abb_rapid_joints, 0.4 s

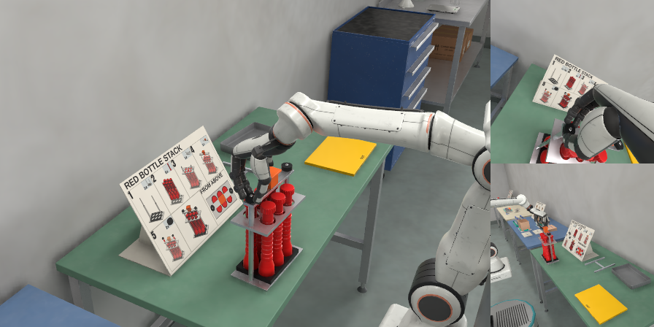R joints -6 -16 110 -33 61 12, 547 21 294, 0 0 -100, 96 -28 0, 20, tips 19 45 176, 34 85 178, 8 88 178, -14 61 79, -31 60 72. Torso joints 455. Base. Camera -76 1024 1052, 47 -73 -49, -84 -54 0
MoveAbsJ [-5.9,-15.9,110.1,-33.0,60.6,12.3], vmax, fine, tool0;
g_MoveTo 19.9;
Set_thumb [19.2,45.5,175.7];
Set_index [33.7,84.9,177.8];
Set_middle [8.2,88.4,178.1];
Set_ring [-13.9,61.0,79.2];
Set_little [-31.0,59.7,71.8];
Set_torso [455.0];
Set_base [0.0,0.0,0.0];

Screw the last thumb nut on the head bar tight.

MoveAbsJ [-10.3,-14.2,108.5,-45.3,68.3,28.9], vmax, fine, tool0;
g_MoveTo 4.9;
Set_thumb [26.0,72.4,165.8];
Set_index [31.6,73.1,173.4];
Set_middle [8.2,73.1,171.1];
Set_ring [-14.2,61.4,79.0];
Set_little [-30.4,59.7,71.8];
Set_base [0.0,0.1,0.0];
